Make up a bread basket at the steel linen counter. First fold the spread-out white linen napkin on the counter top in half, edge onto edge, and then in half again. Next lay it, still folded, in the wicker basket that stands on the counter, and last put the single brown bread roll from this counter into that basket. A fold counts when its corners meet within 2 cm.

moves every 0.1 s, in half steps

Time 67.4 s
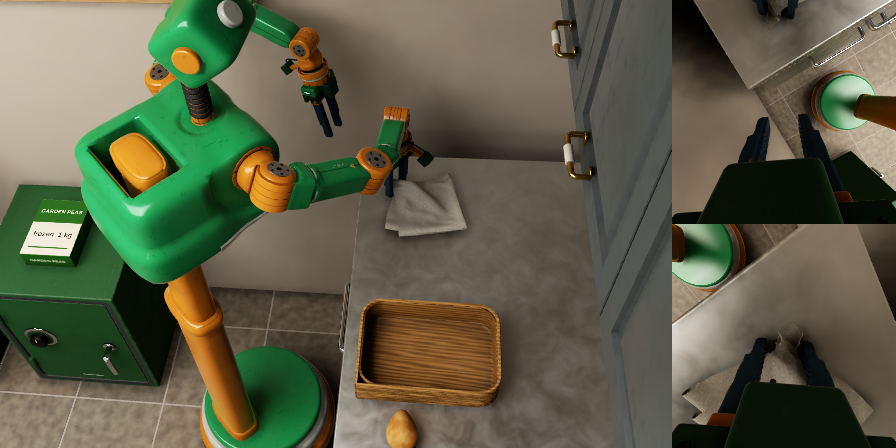C552 R521850545501600501570498571035e505778497 L487819567522597486447500415030e427748591

R496506494498500502492
R496506494498500502500
R496504496500500502492
hold
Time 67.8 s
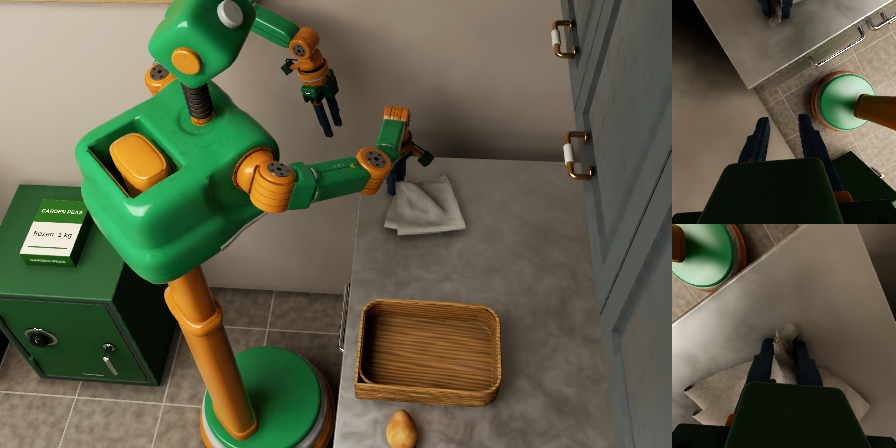C552 R521850545501600501570498571020e504778497 L487819567522597486447500415030e427748591

R496506494498500502492
hold
R496506496500500502495
hold
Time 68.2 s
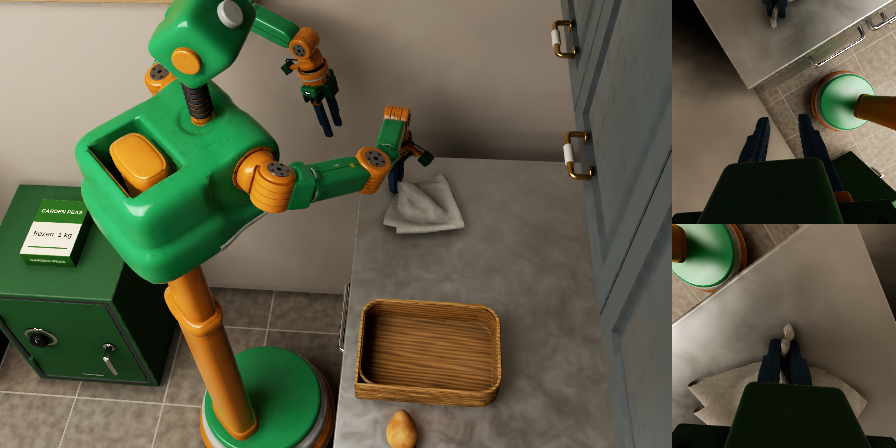C552 R521850545500600501570499571006e504778497 L487819567522597486447500415030e427748591

R498506494500500500497
hold
hold
hold
R498506496500502502497
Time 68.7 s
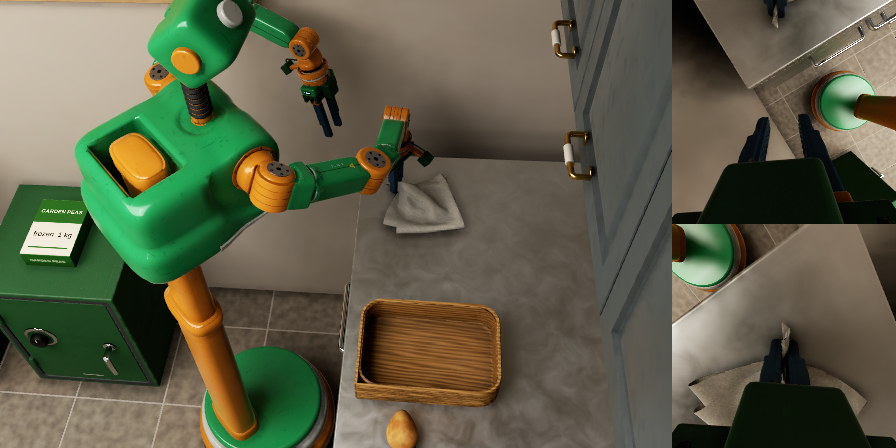C552 R521850544501600501570499572004e504778497 L487819567522597486447500415030e427748591

hold
hold
hold
hold
hold
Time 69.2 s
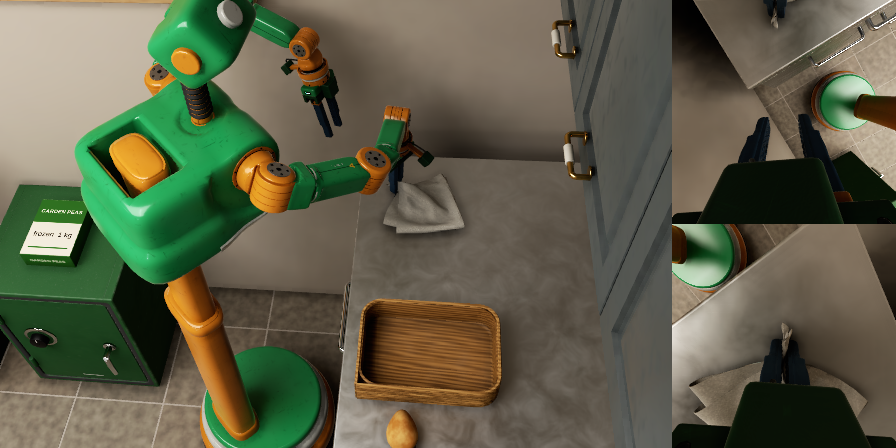C552 R521850545500600501570499571003e504778497 L487819567522597486447500415030e427748591

hold
hold
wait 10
R509462486498496500500
R517418477498492498500e534460468
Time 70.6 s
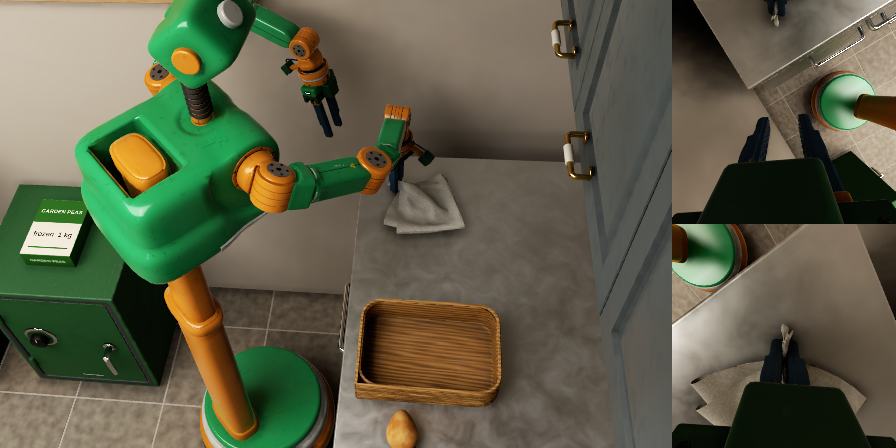C552 R522846544501600501570499572003e506777496 L487819567522597486447500415030e427748591

R521398473500490498500
R519398471500492500500
R517398469498492500500
R514400463496490498500
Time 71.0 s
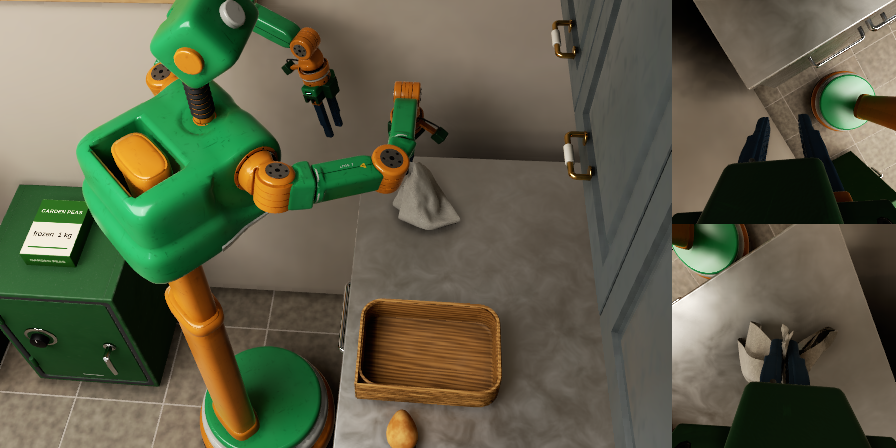C552 R527824538502600502565497576003e513766488 L487819567522597486447500415030e427748591

R508408450496488496500
R501416438498486494500
R495422426496484492500e513458437
R494426418496484492500e507444432 Le504500498
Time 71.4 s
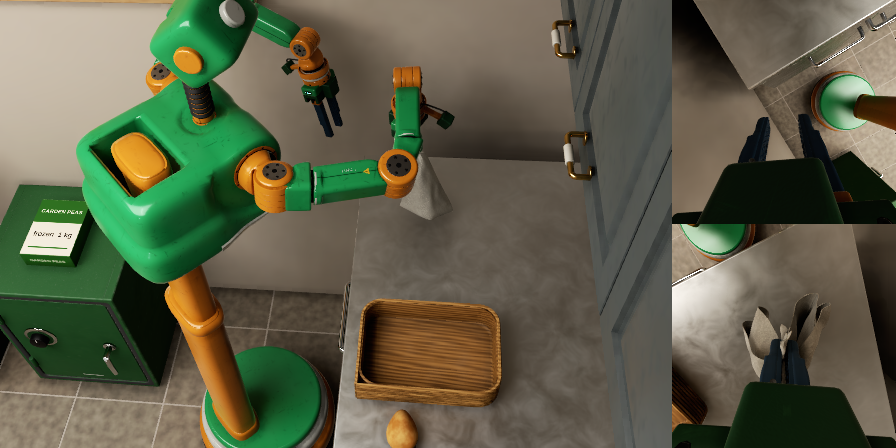C552 R529806526508600502556494582003e516758476 L487819567522597486447499415030e427748591

R492430416496484494500e499444432
R490434413494484494500e491454432
R494448410494484496500e487478431
R500464406494484496500
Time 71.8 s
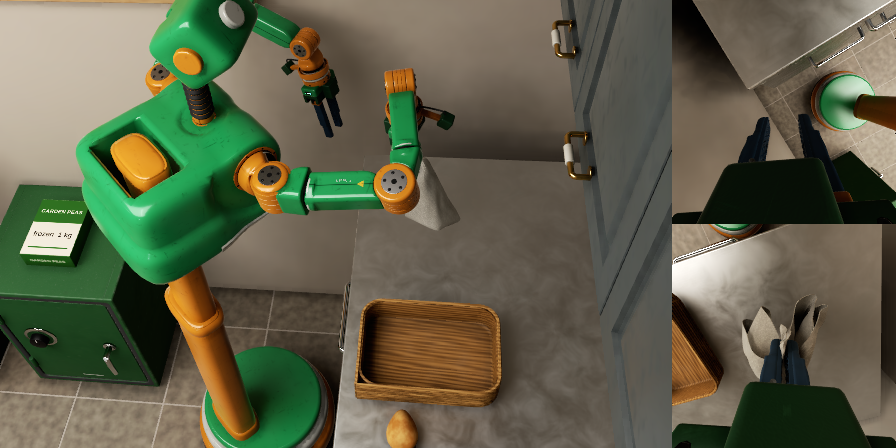C552 R528792507513599502546492589003e515749458 L487819567522597486447499415030e427748591

R507482400494486496500
R511494392494486496500
R513498390494486498500
R513498392494486498500
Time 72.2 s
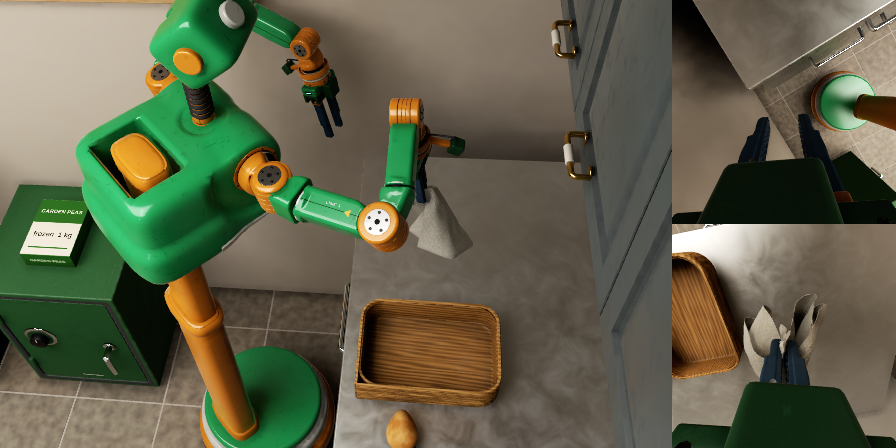C552 R531789485516599502535493593003e507751440 L487819567522597486447499415030e427748591

R513498392494486496500
R511498392494486494500
R511500392494486494500
R511500392494486496500
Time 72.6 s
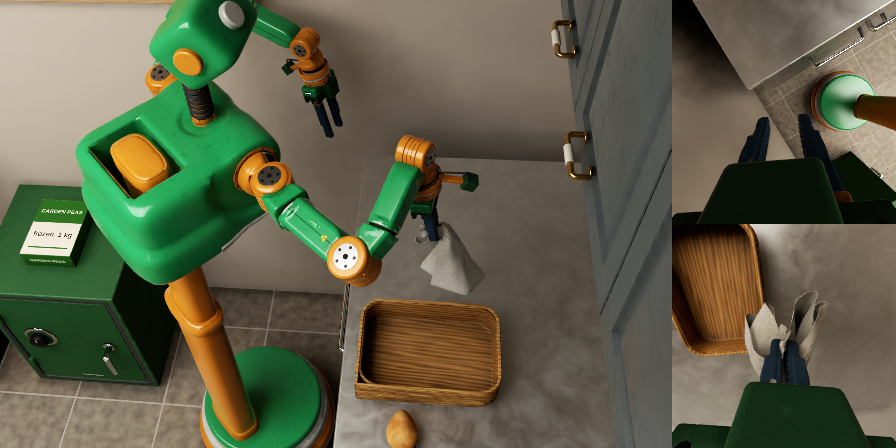C552 R535789462518598502525494597003e494754426 L487819567522597486447500415030e427748591

R513498392494486496500
R513500392494486494500
R513500392494486494500e457492480 Le504500498
R511498398492488496500e465480486
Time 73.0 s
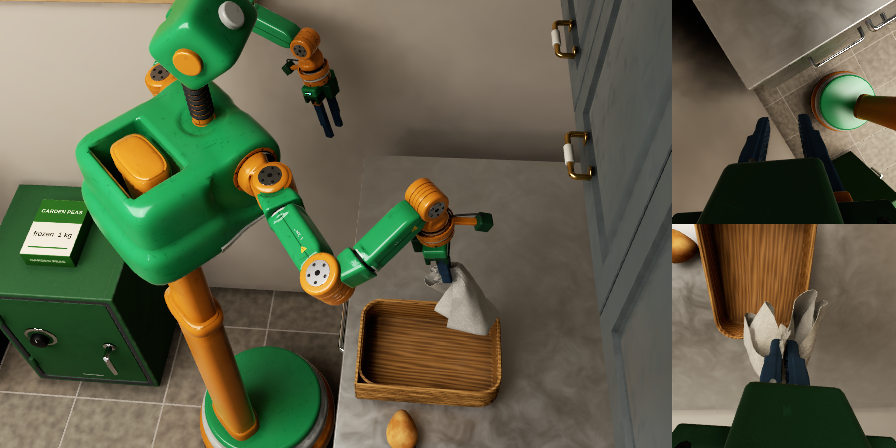C552 R539790438520598503514494599003e484755420 L487819567522597486447500415030e427748591

R505496436494494496500e482486493
R499498478496498496500e494492498
hold
hold
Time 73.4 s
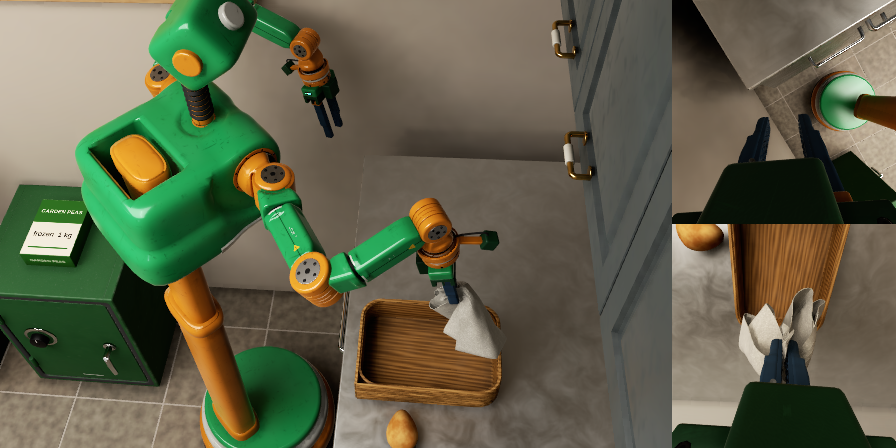C552 R540790430522598501511497599003e481753419 L487819567522597486447500415030e427748591

R496498500
hold
hold
hold
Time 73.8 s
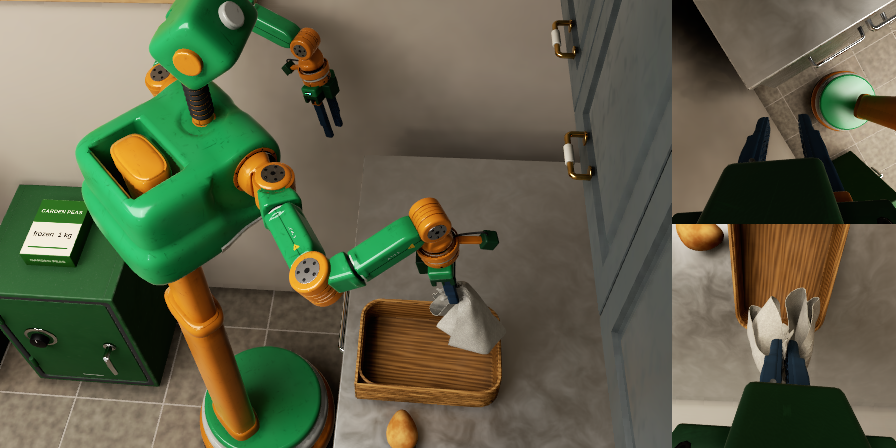C552 R540789430522598501511497599003e481753419 L487819567522597486447500415030e427748591

hold
hold
hold
hold
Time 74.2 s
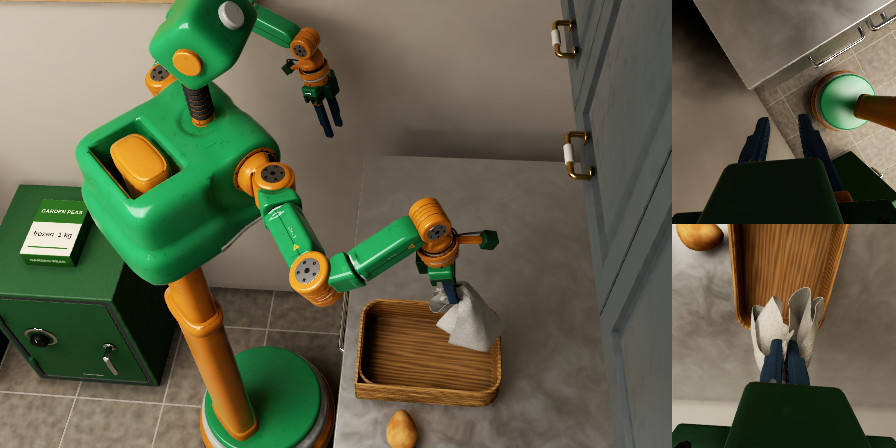C552 R540789430522598501511497599003e481753419 L487819567522597486447500415030e427748591

hold
hold
hold
hold
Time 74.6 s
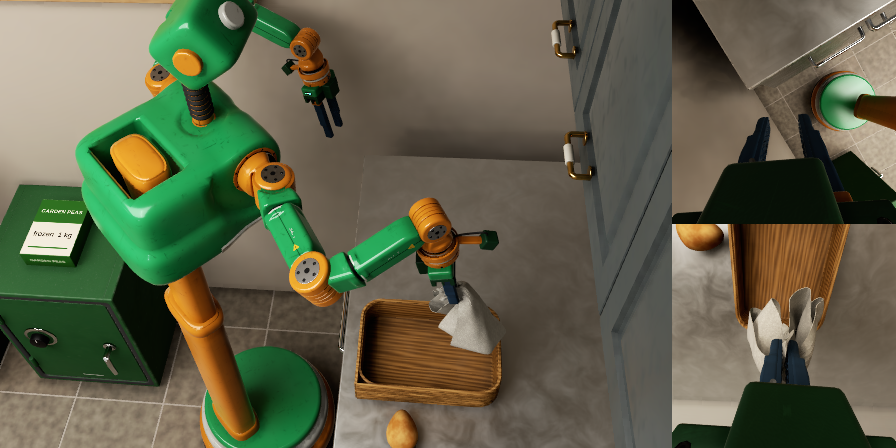C552 R540789430522598501511497599003e481753419 L487819567522597486447500415030e427748591

hold
hold
hold
hold
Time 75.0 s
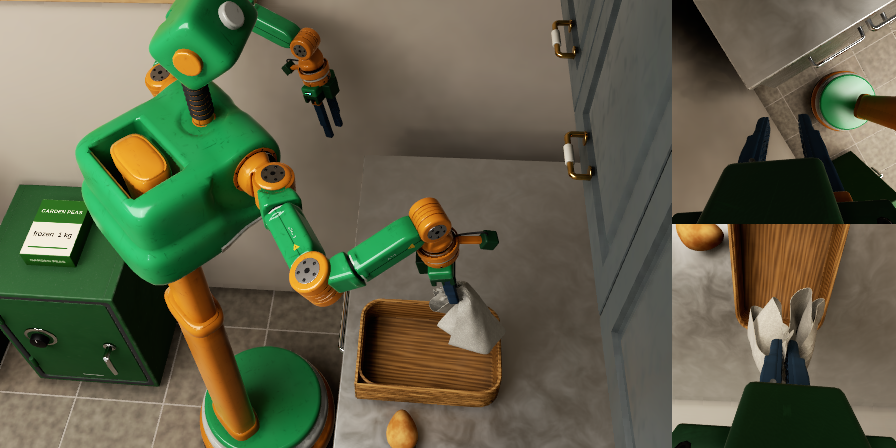C552 R540789430522598501511497599003e481753419 L487819567522597486447500415030e427748591

hold
hold
hold
hold
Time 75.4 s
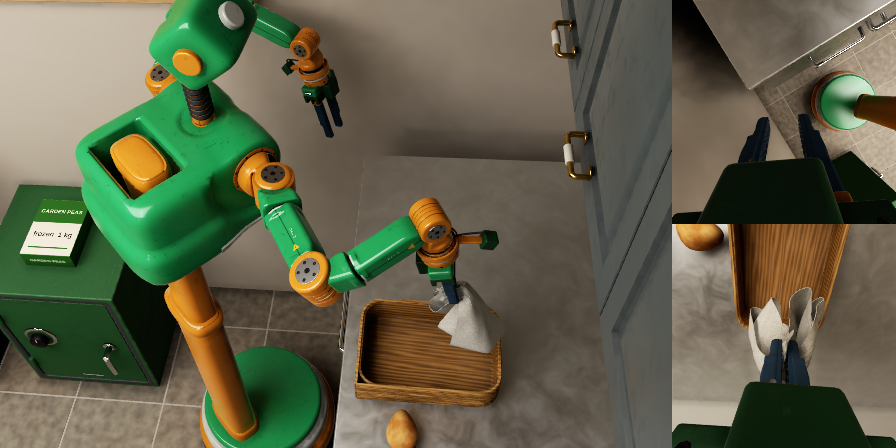C552 R540789430522598501511497599003e481753419 L487819567522597486447500415030e427748591

hold
hold
hold
hold
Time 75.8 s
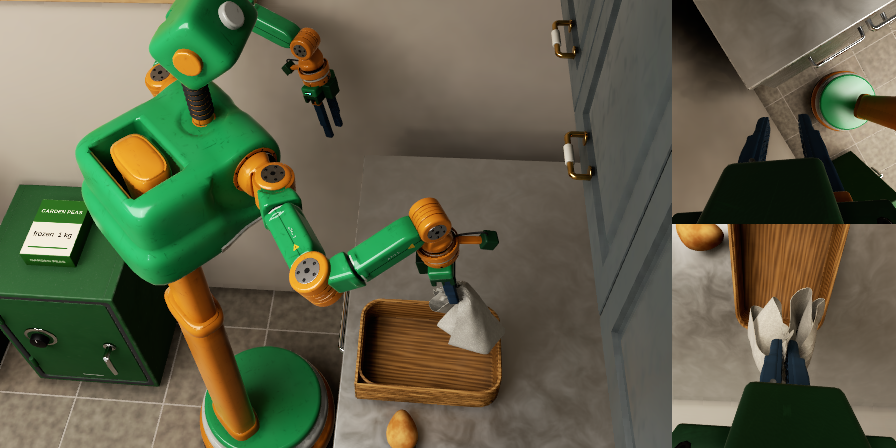C552 R540789430522598501511497599003e481753419 L487819567522597486447500415030e427748591

hold
hold
hold
hold
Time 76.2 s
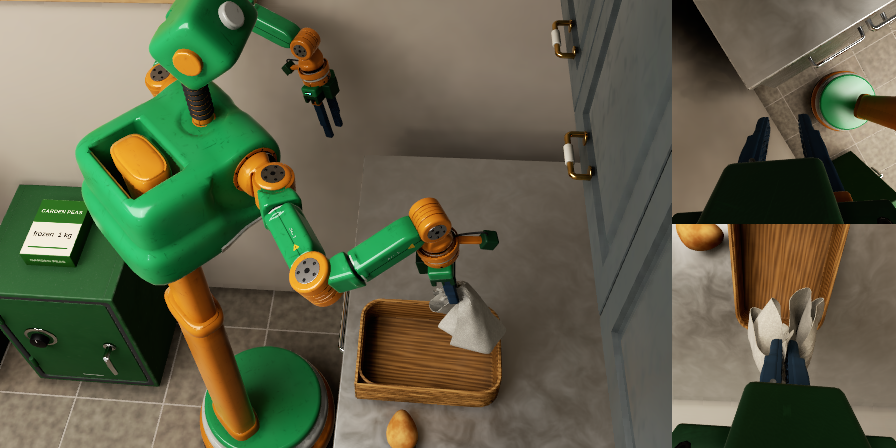C552 R540789430522598501511497599003e481753419 L487819567522597486447500415030e427748591

hold
hold
hold
R496510500501506512500
R492522500501512526500e539486518
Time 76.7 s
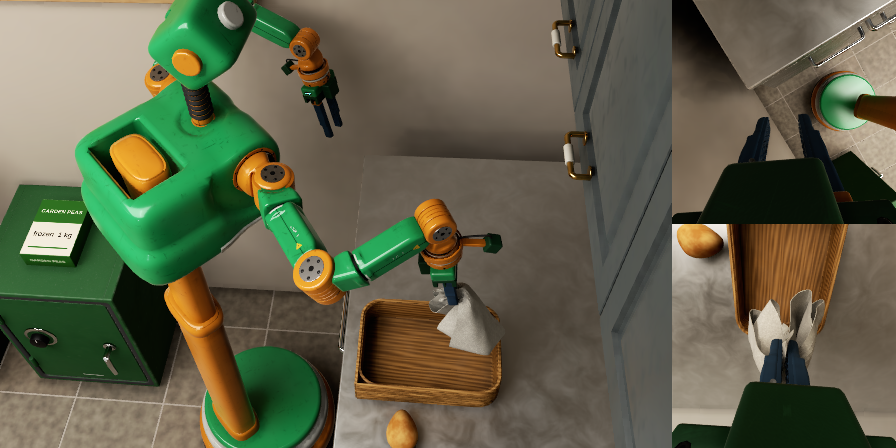C552 R539790430518598501513496599003e483752420 L487819567522597486447500415030e427748591

R492526502501512530500
R494528502503512528500
R494540500503510526500
R494554500503506524500
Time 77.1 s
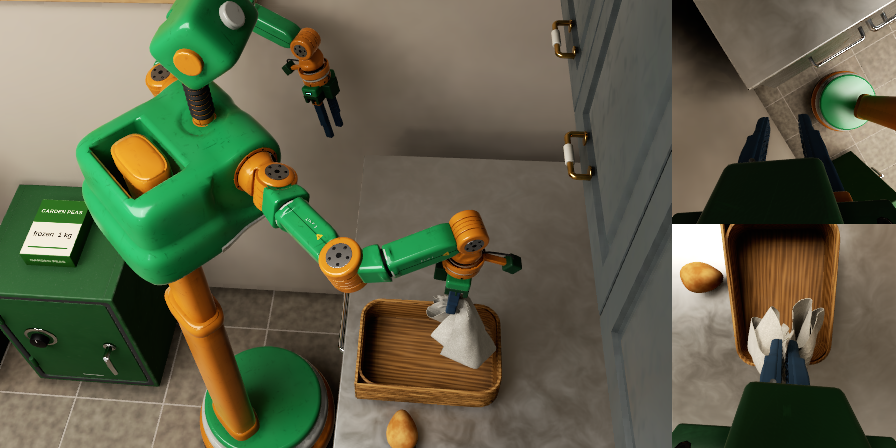C552 R539798430495600502522499597003e492752425 L487819567522597486447500415030e427748591

R492562500503502520500
R488564499503500514500
R474560501
R458556504500500500500
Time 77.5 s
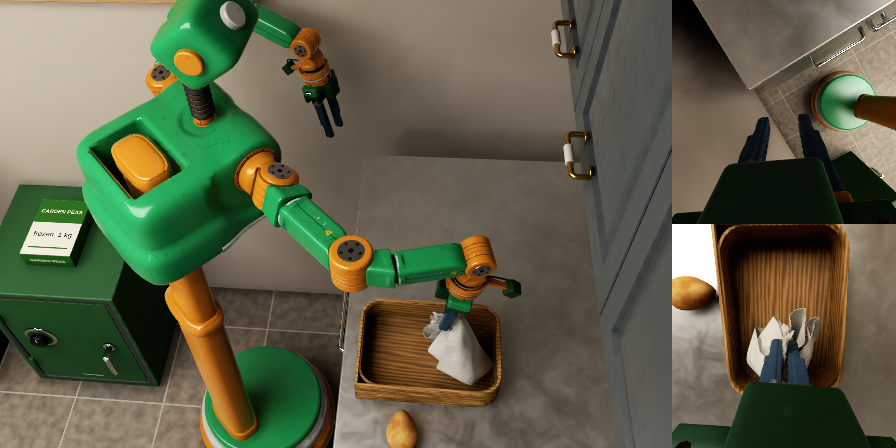C552 R536813430483598504523500597003e495753426 L487819567522597486447500415030e427748591

R446554505
R444554507500500498500
R446552507500500496500
R446552507500500496500
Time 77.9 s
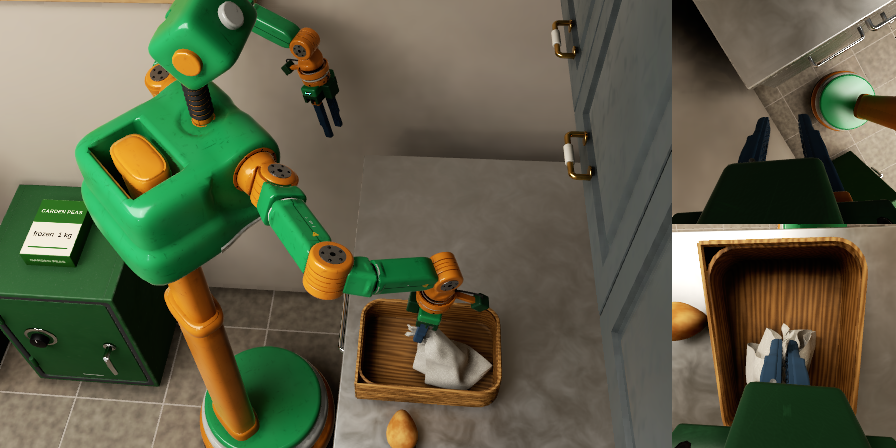C552 R523827431485599504523500597003e486750421 L487819567522597486447500415030e427748591

R447552510498500494500
R450550508498500494500
R458544506498500492500e480498493
R466538504498500490500e480502493
